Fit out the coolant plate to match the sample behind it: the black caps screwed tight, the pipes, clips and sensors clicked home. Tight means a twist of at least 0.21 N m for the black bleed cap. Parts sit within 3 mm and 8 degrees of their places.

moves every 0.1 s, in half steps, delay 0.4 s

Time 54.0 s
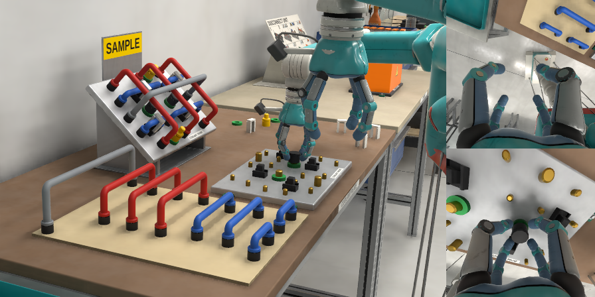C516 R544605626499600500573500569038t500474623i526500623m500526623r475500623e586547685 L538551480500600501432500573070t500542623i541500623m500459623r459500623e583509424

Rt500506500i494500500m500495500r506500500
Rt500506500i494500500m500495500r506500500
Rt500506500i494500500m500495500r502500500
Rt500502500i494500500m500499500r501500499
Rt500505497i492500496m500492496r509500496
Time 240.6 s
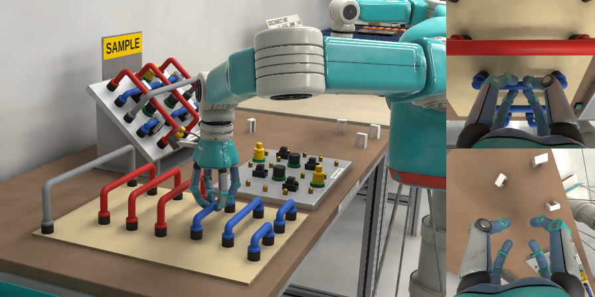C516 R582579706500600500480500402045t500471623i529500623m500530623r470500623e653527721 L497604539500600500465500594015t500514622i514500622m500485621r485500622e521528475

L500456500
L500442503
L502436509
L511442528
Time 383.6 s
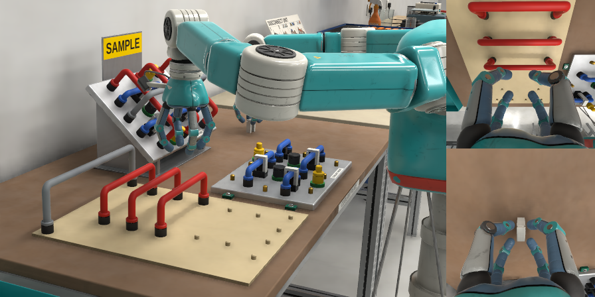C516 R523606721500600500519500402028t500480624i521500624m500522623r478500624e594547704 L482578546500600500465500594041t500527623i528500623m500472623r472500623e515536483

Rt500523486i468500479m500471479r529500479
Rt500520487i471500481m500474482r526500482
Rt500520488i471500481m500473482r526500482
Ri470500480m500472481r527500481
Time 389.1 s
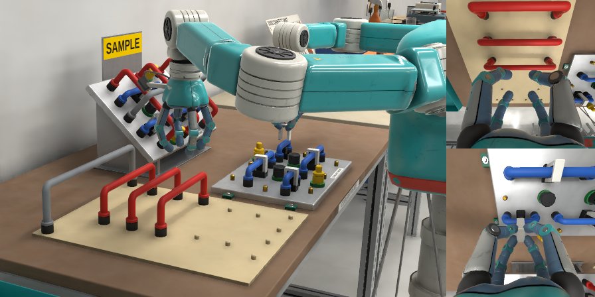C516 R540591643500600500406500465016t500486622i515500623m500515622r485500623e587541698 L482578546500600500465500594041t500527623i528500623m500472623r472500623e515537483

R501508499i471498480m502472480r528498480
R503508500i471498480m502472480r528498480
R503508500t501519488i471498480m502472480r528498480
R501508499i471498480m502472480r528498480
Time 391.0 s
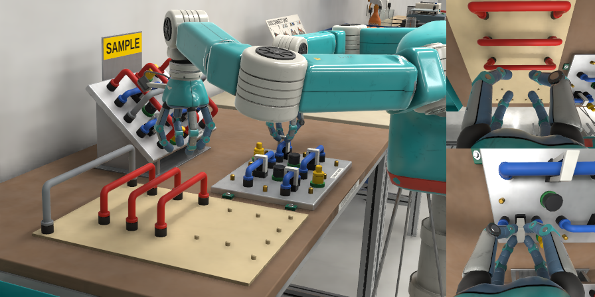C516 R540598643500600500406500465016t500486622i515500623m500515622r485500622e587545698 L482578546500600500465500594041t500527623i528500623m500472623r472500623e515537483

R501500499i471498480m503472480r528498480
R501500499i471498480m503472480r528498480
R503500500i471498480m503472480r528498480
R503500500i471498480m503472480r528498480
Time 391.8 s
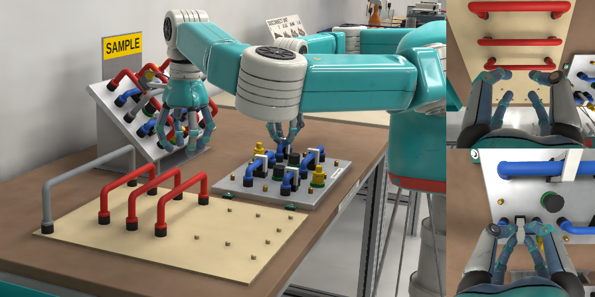C516 R540600643500600500406500465016t500486623i515500623m500515622r485500622e587546698 L482578546500600500465500594041t500527623i528500623m500472623r472500623e515537483

Ri471498480m503472480r528498480
R503508500i471498480m503472480r528498480
Rt501519488i471498480m503472480r528498480
R503510500t501519488i471498480m503472480r528498481
Rt501520488i470498479m503472480r528498480
Rt501520488i470498479m503471479r529498480
Rt501520488i470498479m503471479r529498480
Rt501520488i470498479m503471479r529498480
Rt501520488i470498479m503471479r529498480
Rt501520488i470498479m503471479r529498480
Rt501520488i470498479m503471479r529498480
R503508500t501520488i470498479m503471479r529498480
R503506500t501520488i470498479m503471479r529498480
R503504500t501520488i470498479m503471479r529498480
R504502499t501520488i470498479m503471479r528498480
Rt501520488i470498479m503471479r528498480
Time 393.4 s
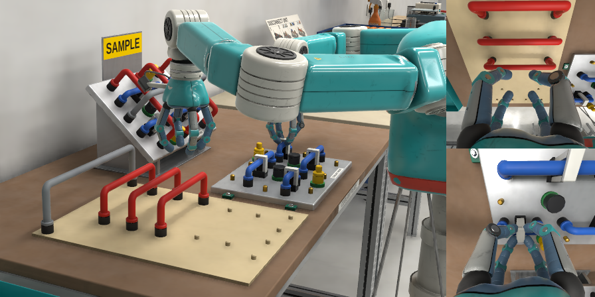C516 R540600643500600500406500465016t500486622i515500623m500515622r485500622e587546698 L482578546500600500465500594041t500527623i528500623m500472623r472500623e515537483

Rt501520488i470498479m503471479r528498480
Rt501520488i470498479m503471479r528498480
Rt501520488i470498479m503471479r528498480
Rt501520488i470498479m503471479r528498480
Rt501520488i470498479m503471479r528498480
Rt501520488i470497479m503471479r528497480
R504500499t501520488i470497479m503471479r528497480
R504496499t501520488i470497479m503471479r528497480
R503492497t501520488i470497479m503471479r528497480
R504488499500498500500t501520488i470497479m503471479r528497480
R503486500t501520488i470497479m503471479r528497480
R501486501t501520488i470497479m503471479r528497480
R500488500t501520488i470497479m503471479r528497480
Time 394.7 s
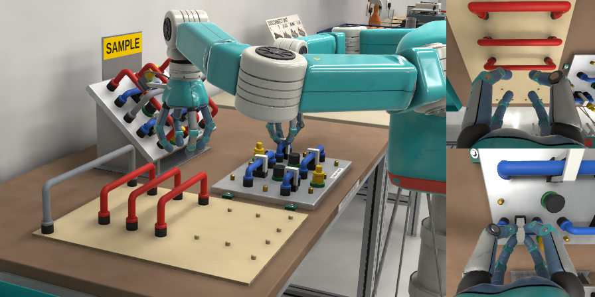C516 R540600643500600500406500465016t500486622i515500623m500515622r485500622e587546698 L482579546500600500465500594041t500527623i528500623m500472623r472500623e515537483

R500494500t501520488i470497479m503471479r528497480
R501500499t501520488i470497479m503471479r528497480
R501504499t501520488i470497479m503471480r528497481
R501506499t501520488i470497479m503471480r528497481
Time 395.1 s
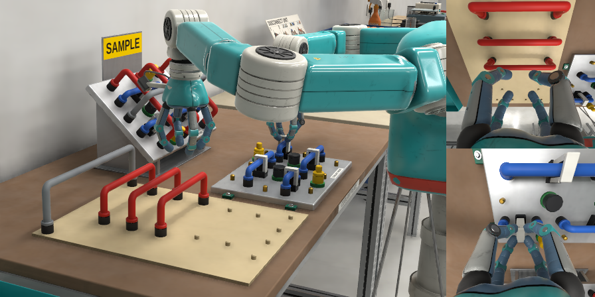C516 R540598643500600500407500464016t500486622i515500623m500515622r485500622e587545698 L482578546500600500465500594041t500527623i528500623m500472623r472500623e515537483

R501506499t501520488i470497479m503471480r528497481
R503504500t501520488i470497479m503471479r528497480
Rt501520488i470497479m503472480r528497481
R501500499t501520488i470497479m503472480r528497481
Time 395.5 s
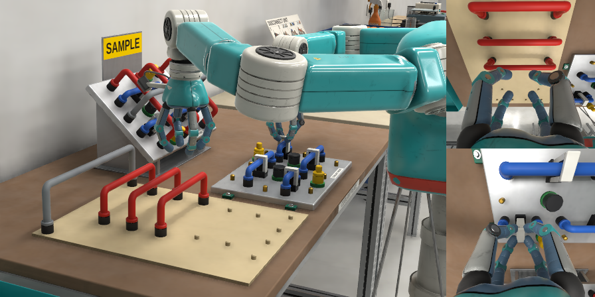C516 R540599643500600500407500464016t500486622i515500623m500515622r485500622e587545698 L482578546500600500465500594041t500527623i528500623m500472623r472500623e515537483

R501502499t501520488i470497479m503472480r528497481
R503502500t501520488i470497479m503472480r528497481
R503504500t501520488i470497479m503472480r528497481
Rt501520488i470497479m503472480r528497481
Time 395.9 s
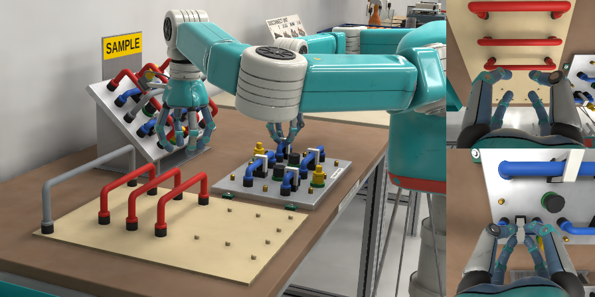C516 R540600643500600500407500464016t500486622i515500623m500515622r485500622e587546698 L482578546500600500465500594041t500527623i528500623m500472623r472500623e515537483

R503506500t501520488i470497479m503472480r528497481
Rt501520488i470497479m503472480r528497481
R501508501t501520488i470497479m503472480r528497481
R503510500t501520488i470497479m503471480r528497481
Rt501520488i470497479m503471480r528497481e500500500
R503512500t501520488i470497479m503471480r528497481
Rt501520488i470497479m503471480r528497481
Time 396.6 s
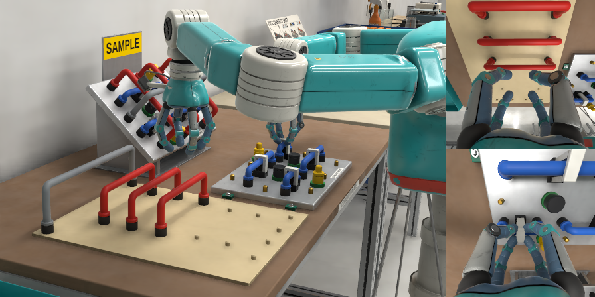C516 R540600643499600500407500464016t500486622i515500623m500515622r485500622e587546698 L482578546500600500465500594041t500527623i528500623m500472623r472500623e515537483

Rt501520488i470497479m503472480r528497481
Rt501520488i470497479m503472480r528497481
Rt501520488i470497479m503471480r528497481
Rt501518490i473497482m503474483r525497484
Rt501513493i479497488m503480488r519497489
Rt501510495i483497491m503485491r514497492
Rt501508496i486497493m503488494r511497495
Rt501506498i489497495m503491496r508497497
R503508500t501506498i490497496m503493497r506497498
R503506500t500503499i495498498m501498499r502498499
R501504499i495498498m501498499r503498499
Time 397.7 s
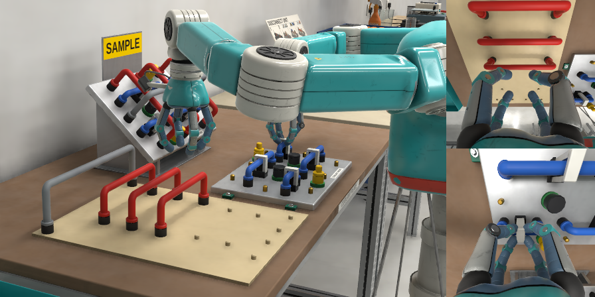C516 R540600643499600500407499464017t500485623i515500623m500516622r485500622e587545698 L482578546500600500465500594041t500527623i528500623m500472623r472500623e515537483

R501502499i495498498m501497499r503498499
Ri494498498m501497499r503498499
R503500497i494498498m501497499r503498499
R503498497i494498498m501497499r503498499
R501498499i494498498m501496499r503498499
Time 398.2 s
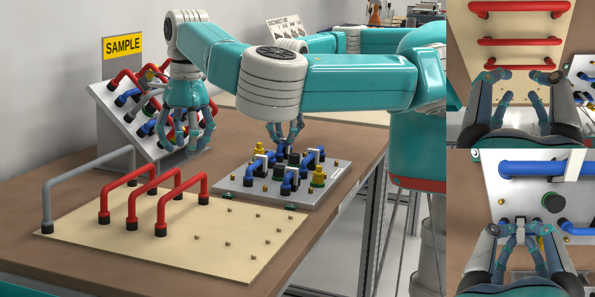C516 R540600643500600500407500464019t500484623i516500623m500517622r483500623e587545698 L482578546500600500465500594041t500527623i528500623m500472623r472500623e515537483

R501496499i494498498m501496499r503498499
Ri494498498m501496499r503498499
R501496499i494498498m501496499r504498499
R501494499i494498498m501496499r504498499
Ri494498497m501496498r504498498
R501494499i494498497m501496498r503498498
Ri494498497m501496498r503498498
Ri494498497m501496498r503498498
Ri494498498m501496499r503498499
Ri494498498m501496498r504498499
R501494499i494498498m501496498r504498499
Ri494498497m501496498r504498498
Ri494498497m501496498r503498498
Ri494498497m501496498r503498498
R501496499i494498497m501496498r503498498
Ri494498498m501497499r503498499
Ri494498498m501497499r503498499
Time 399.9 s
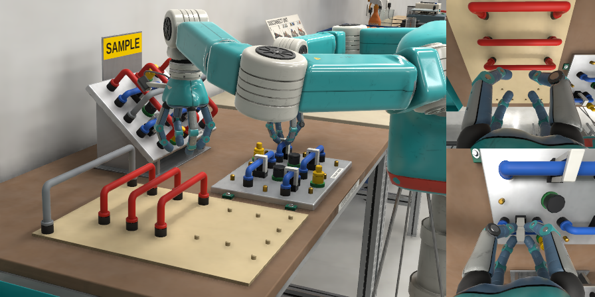C516 R540600643500600500407500464019t500484623i516500624m500517623r483500623e587545698 L482578546500600500465500594041t500527623i528500623m500472623r472500623e515537483

Ri494498498m501497499r503498499
Ri494498497m501497498r503498499
Rt500503499i496499498m501498499r502499499
Rt500501500i499500500m500499500r501500500
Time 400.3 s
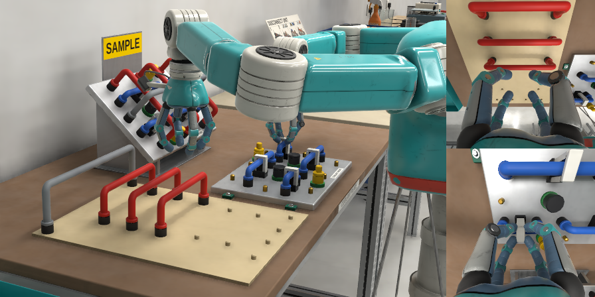C516 R540600643500600500407500464019t500484623i517500623m500517623r483500623e587545698 L482578546500600500465500594041t500527623i528500623m500472623r472500623e515537483

Rt500499500i501500500m500501500r499500500
Rt500497500i502500500m500503500r497500500
Rt500496500i504500500m500504500r496500500
Rt500494500i506500500m500506500r494500500
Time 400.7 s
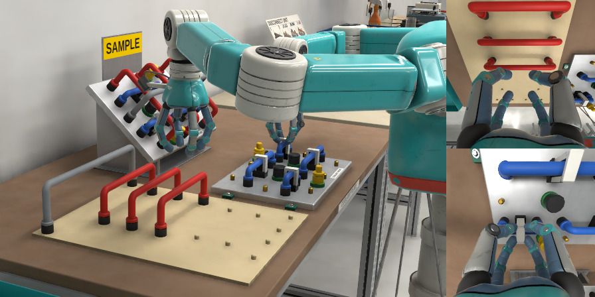C516 R540600643500600500407500464019t500484623i517500623m500517623r483500623e587545698 L482578546500600500465500594041t500527623i528500623m500472623r472500623e515537483

Rt500493499i507500499m500507500r493500500
Rt500495499m500504500r496500500
Rt500498500i502500500
hold
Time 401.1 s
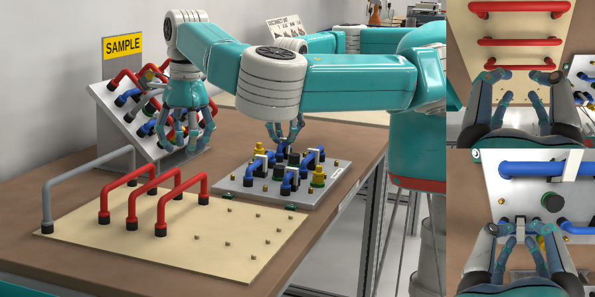C516 R540600643500600500407500464026t500480624i520500624m500520623r480500623e587545698 L482578546500600500465500594041t500527623i528500623m500472623r472500623e515537483

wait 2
R503474500
R503452503t500499500i501500500r499500501
R511440512
R524444524
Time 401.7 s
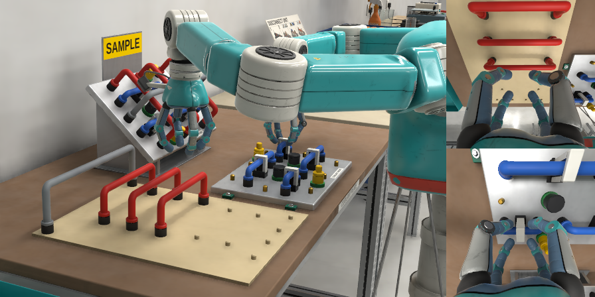C516 R540600643500600500407500464036t500475623i525500623m500525623r476500623e587545698 L482578546500600500465500594041t500527623i528500623m500472623r472500623e515537483

R540458542
R552472558m500501501
R561478569500496500500
R565478573500494500500
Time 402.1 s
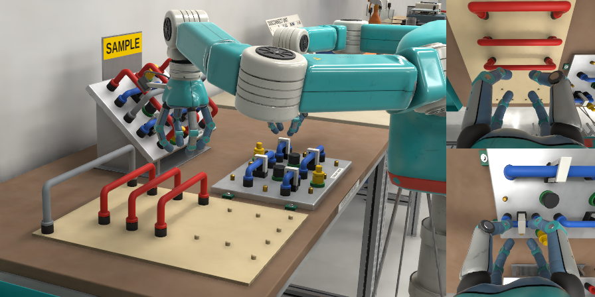C516 R541591645500600500407500464036t500475623i525500623m500525623r475500624e589540701 L482579546500600500465500594041t500527623i528500623m500472623r472500623e515537483

R568480574500492500500m500501500
R569480572500492500500t500499500i501500500r499500500
R567480569500492497500
R564480569500492497500
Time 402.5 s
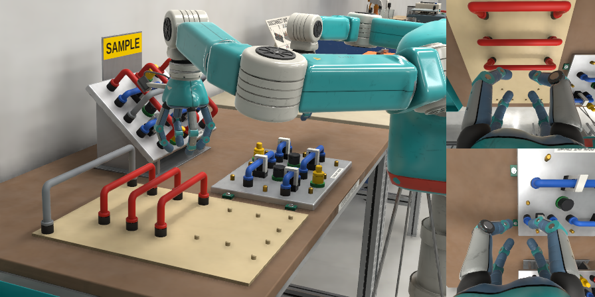C516 R552585658499600500407499463038t500474623i526500624m500526624r474500624e604536712 L482578546500600500465500594041t500527623i528500623m500472623r472500623e515537483

R561482566500492500500
R558482563500492500500
R554484559500492500500
R549486553500492500500t500499500i501500500m500501500r499500500
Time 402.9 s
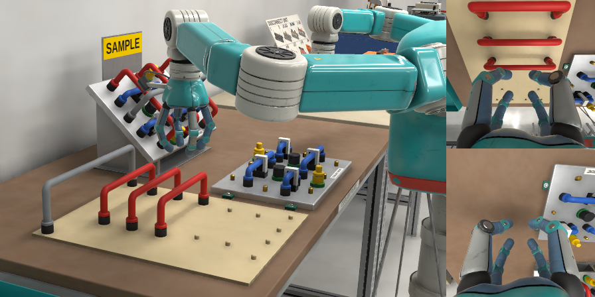C516 R567582673500600500410500457039t500474623i526500624m500526624r474500624e625532720 L482578546500600500465500594041t500527623i528500623m500472623r472500623e515537483

R541488546501492499500
R533490537501492499500
R524492527500492500500
R516492515500492500500
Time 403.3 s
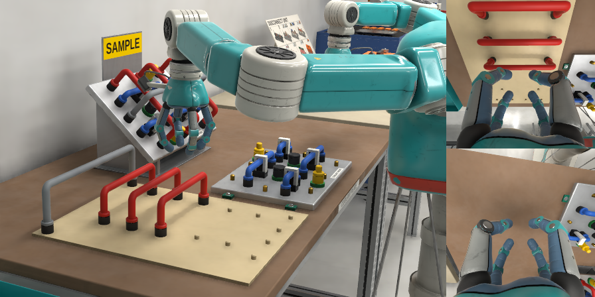C516 R579579686499600500412499452039t500473623i526500624m500526624r474500624e645527722 L482578546500600500465500594041t500527623i528500623m500472623r472500623e515537483

R508494506
R503496503
hold
hold
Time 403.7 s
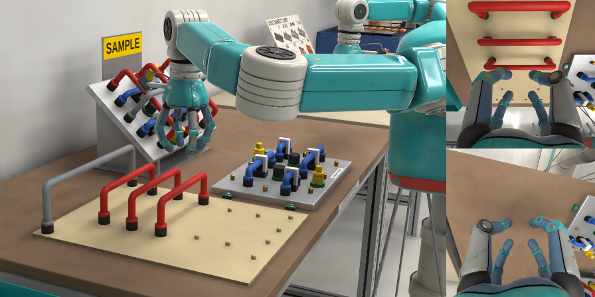C516 R585577693500600500415500447041t500473623i527500624m500527624r473500624e653523721 L482578546500600500465500594041t500527623i528500623m500472623r472500623e515537483

hold
R488500484500504500500e479502503
R474504467500506500500
R462506454500508500500
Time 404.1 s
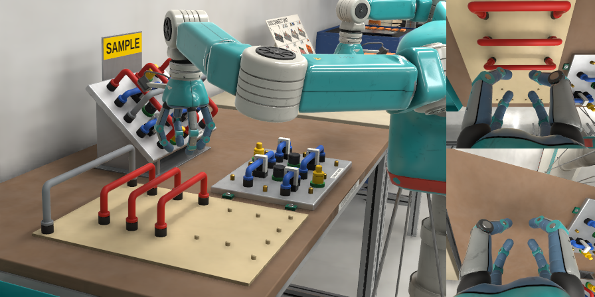C516 R586577694500600500416500446041t500473623i527500624m500527624r473500624e654523720 L482578546500600500465500594041t500527623i528500623m500472623r472500623e515537483

R456506448500508500500
R451506442500508500500
R447508437500508500500
R443510433500508500500
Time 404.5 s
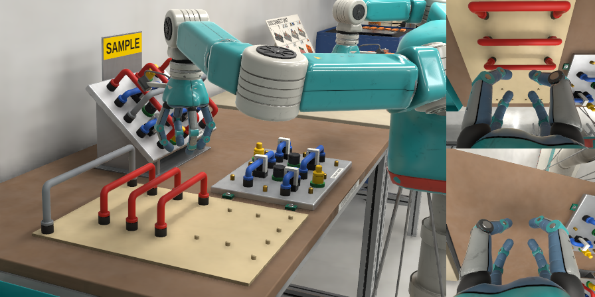C516 R582578690500600500414500448041t500473623i527500624m500527624r473500624e649524721 L482578546500600500465500594041t500527623i528500623m500472623r472500623e515536483

R438512430499508501500t500501500i499500500
R436514428500508500500
R437514425500508500500e403516460
R435512424501508501500
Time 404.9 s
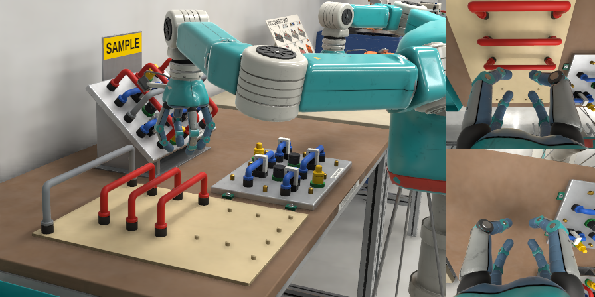C516 R571580677500600500411500454041t500473623i527500624m500527624r473500624e631531721 L482578546500600500465500594041t500527623i528500623m500472623r472500623e515536483

R437510425500508503500m500499500r501500500
R441510430499508501500
R446512436499508501500
R455524446
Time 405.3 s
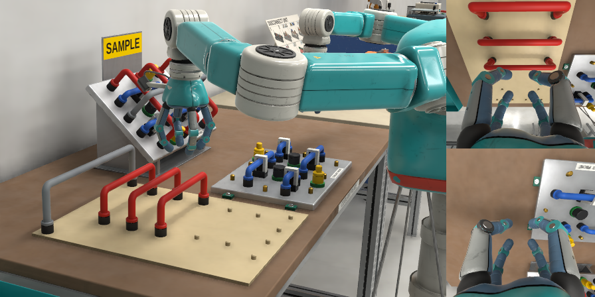C516 R557584662501600500409501459040t500473623i527500624m500527624r473500624e609536715 L482578546500600500465500594041t500527623i528500623m500472623r472500623e515536483

R467534460
R483540475
R498540489
R502530496
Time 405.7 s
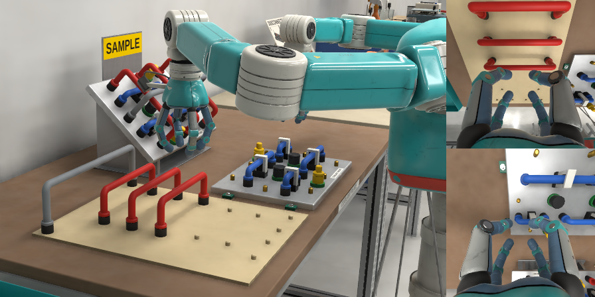C516 R542589646500600500406500465039t500474623i526500624m500526624r474500624e590540701 L482579546500600500465500594041t500527623i528500623m500472623r472500623e515536483

R503516497
R501506499
hold
R503498500
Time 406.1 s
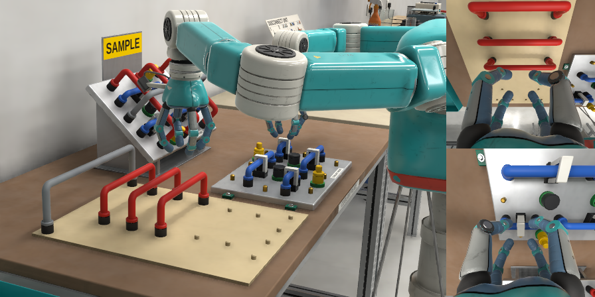C516 R540597643500600500406500465039t500474623i526500624m500526624r474500624e587544698 L482579546500600500465500594041t500527623i528500623m500472623r472500623e515536483

hold
hold
R501496499
hold
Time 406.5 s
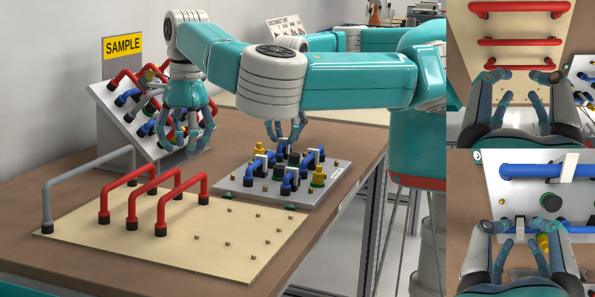C516 R540599643500600500407500464039t500474623i526500624m500526624r474500624e587545698 L482578546500600500465500594041t500527623i528500623m500472623r472500623e515536483

R500498500
Rt500505500i495500500m500495500r506500500
R500498500t500513500i487500500m500487500r513500500
Rt500513500i487500500
Rt500507497i489500495m500489495r511500495
Rt500515491i477500486m500477486r523500486
Rt500522485i469500477m500469477r531500477
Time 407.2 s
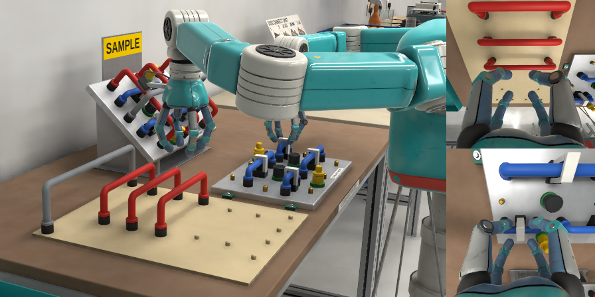C516 R540599643500600500407500464035t500476624i525500624m500524624r476500624e587546698 L482578546500600500465500594041t500527623i528500623m500472623r472500623e515536483

Rt500522486i469500479m500469479r531500478
Rt500522485i468500476m500468476r533500475
Rt500522485i467500476m500467476
Ri467500475m500467475
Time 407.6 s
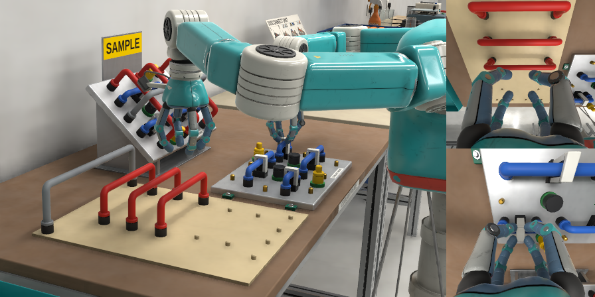C516 R540599643500600499407500464018t500484622i516500622m500516622r484500623e587546698 L482578546500600500465500594041t500527623i528500623m500472623r472500623e515536483

hold
hold
R501494501
R501490501
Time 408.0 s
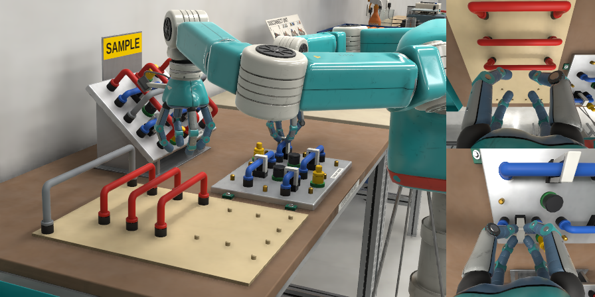C516 R540599643500600499407500464016t500486621i516500622m500515622r485500622e587546698 L482578546500600500465500594041t500527623i528500623m500472623r472500623e515536483

R501486499
R501488499
R503496500
R501502501
R503504500
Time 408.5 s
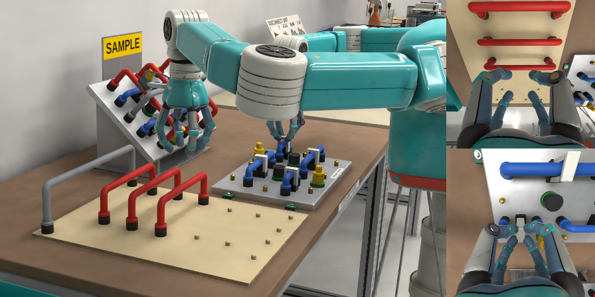C516 R540598643500600499407500464016t500486621i516500622m500515622r485500622e587545698 L482578546500600500465500594041t500527623i528500623m500472623r472500623e515536483

R501504499
R501504499
R501504499
R503504500
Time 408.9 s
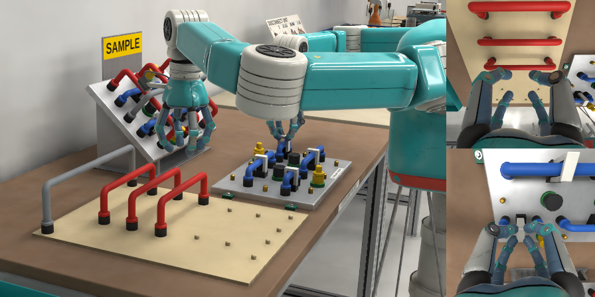C516 R540598643500600499407500464016t500486621i516500622m500515622r485500622e587545698 L482578546500600500465500594041t500527623i528500623m500472623r472500623e515536483

R501504501
R501504501
R501504501
R501506501
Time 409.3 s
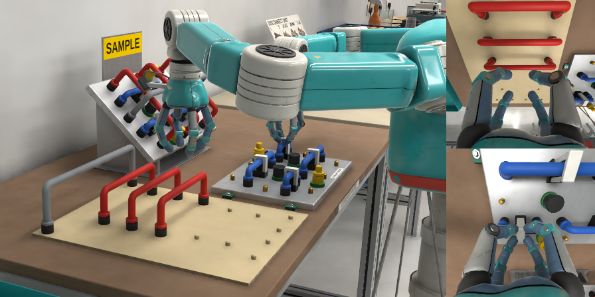C516 R540600643500600499407500464016t500486621i516500622m500515622r485500622e587546698 L482578546500600500465500594041t500527623i528500623m500472623r472500623e515536483

hold
R501508501
hold
R500510500
R500512500
R501514501
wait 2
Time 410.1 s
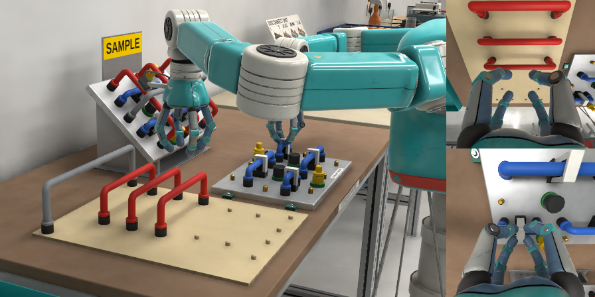C516 R540600643499600500407499464016t500486621i516500622m500515622r485500622e587546698 L482578546500600500465500594041t500527623i528500623m500472623r472500623e515536483

Rt500517490i473500482m500473482r528500482
Rt500513493i479500488m500479488r521500488
Rt500509495i483500491m500483491r517500491
Rt500507497i487500494m500487494r514500494
R500512500t500506497i489500495m500489495r511500495
R500508500t500505498i491500496m500491496r509500496
R501504501t500504498i493500497m500493497r508500497
R501502501t500504499i493500498m500494498r507500498
R500502500t500503499i494500498r506500498
R500500500m500495498
Ri494500498
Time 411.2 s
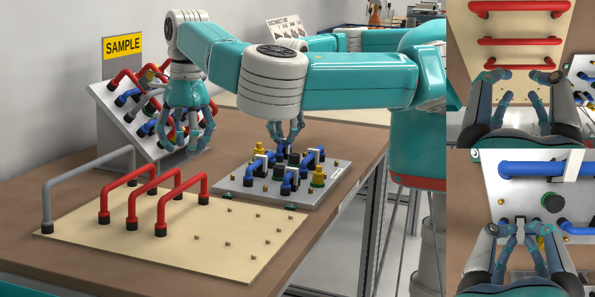C516 R540600643499600500407499464018t500484622i516500622m500516622r484500622e587546698 L482578546500600500465500594041t500527623i528500623m500472623r472500623e515536483

R500498500i495500498r506500498
Rm500496499
R500498500t500503499r505500498
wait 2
R500498500i495499498r505499498
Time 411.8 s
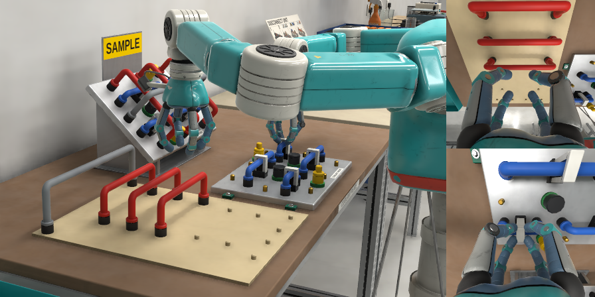C516 R540600643500600500407500464019t500484623i517500623m500516623r484500623e587546698 L482578546500600500465500594041t500527623i528500623m500472623r472500623e515536483

R500496500i495499498r505499498
Ri495499498r505499498
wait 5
R500494500
hold
R500494500
hold
hold
hold
hold
Ri495499498m500496498r505499498
hold
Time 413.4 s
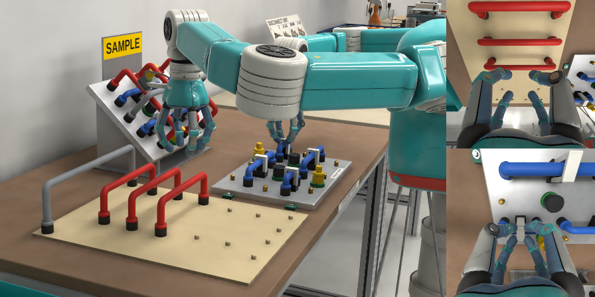C516 R540599643500600499407500464019t500484623i517500623m500517623r484500623e587546698 L482578546500600500465500594041t500527623i528500623m500472623r472500623e515536483

Ri495499498r505499498
Ri495499498r505499498
Ri495499498r505499498
R500496500i495499498r505499498
R500498500i495499498r505499498
Ri495499498m500497499r505499498
R500498500t500503499i496499499r504499499
Rt500501500i499500500m500499500r501500500
Rt500499500i501500500m500501500r499500500
Rt500498500i502500500m500502500r498500500
Rt500496500i503500500m500504500r496500500
Rt500495500i505500500m500505500r495500500
Rt500494500i506500500m500507500r493500500
Rm500505500
Rr497500500
Ri501500500
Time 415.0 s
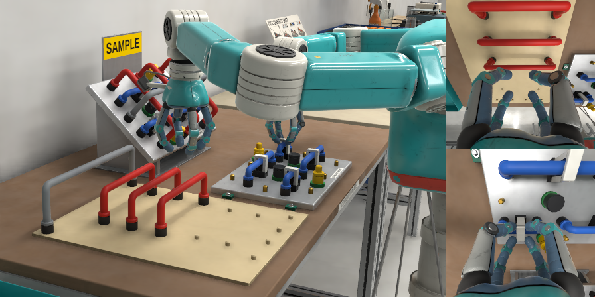C516 R540600643500600500407500464025t500480623i520500623m500519623r481500623e587546698 L482578546500600500465500594041t500527623i528500623m500472623r472500623e515536483

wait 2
R503476500e499482501
R504454502t500499500r499500500
R512442511
R524442521
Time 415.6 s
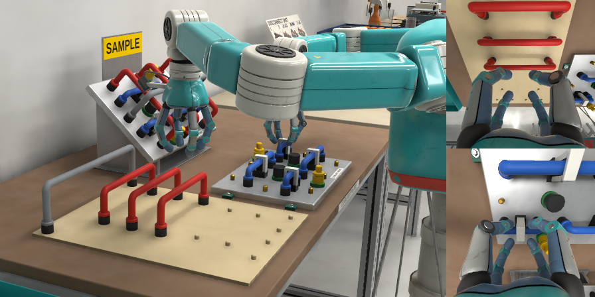C516 R540600643500600500407500464036t500475623i525500623m500525623r475500623e587546698 L482578546500600500465500594041t500527623i528500623m500472623r472500623e515536483

R539454541
R552468558i501500500m500501500
R558478569501498499500
R561480575501494499500
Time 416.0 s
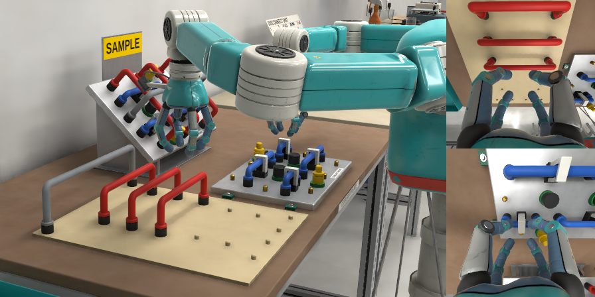C516 R541591645500600500407500464037t500475623i525500623m500525623r475500623e589540701 L482579546500600500465500594041t500527623i528500623m500472623r472500623e515536483

R563480575500492500500
R568480574500492500500t500499500i501500500m500501500r499500500
R569480572500492500500
R569480572501492499500m500501500
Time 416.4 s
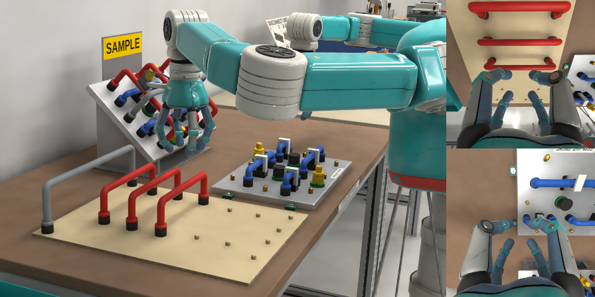C516 R552585657500600500407500463037t500474623i525500623m500525623r475500623e604537712 L482578546500600500465500594041t500527623i528500623m500472623r472500623e515536483

R565480571500492497500
R561478566500492497500
R556480557500492500500
R551484551500492500500t500499500i501500500m500501500r499500500
